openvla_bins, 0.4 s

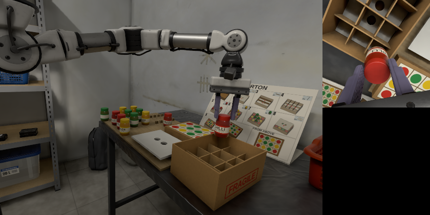R 207 25 530, -6 97 22, -98 -10 17, 40. Base. Camera 302, 6 -97 -22

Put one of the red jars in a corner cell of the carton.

127 144 132 128 128 128 70 128 128 128
